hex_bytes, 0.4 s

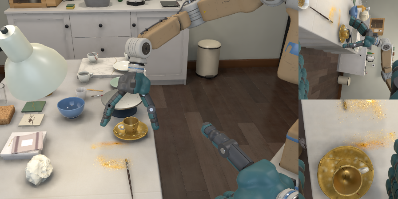R -71 613 950, -12 92 -37, -99 -11 6, 156, tips 0 -95 180, 43 90 184, 14 90 184, -14 90 184, -43 90 184. L 150 481 536, -51 29 81, -15 -96 24, 156, tips 0 97 180, 43 -94 184, 14 -94 184, -14 -94 184, -43 -94 184. Camera 1433, 0 48 88, 100 0 0

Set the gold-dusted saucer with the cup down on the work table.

8EA6365057FC7FA8060008008008008008247FC8008247FC8008247FC8008247FC8017F97FF800800800000800800800800800800800800800800800800800800800
